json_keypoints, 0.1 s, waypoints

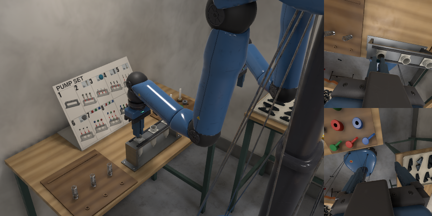R 300 -350 981, 0 0 -100, 0 -100 0, 94. L 426 176 953, -1 0 -100, 0 -100 0, 11. Base. Camera -261 859 1710, 53 -64 -55, -76 -65 2
{"right": {"points": [300.3, -349.8, 1101.4, 300.2, -292.9, 981.4, 300.2, -406.9, 981.4]}, "left": {"points": [426.6, 175.8, 1073.5, 425.9, 160.9, 953.4, 426.0, 191.4, 953.5]}, "base": [0.0, 0.0, 0.000]}

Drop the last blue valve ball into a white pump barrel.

{"right": {"points": [300.0, -349.7, 1101.7, 300.0, -292.7, 981.7, 300.0, -406.7, 981.7]}, "left": {"points": [428.0, 166.8, 1063.2, 428.6, 152.9, 943.2, 428.7, 181.0, 943.2]}, "base": [0.0, 0.2, 0.000]}
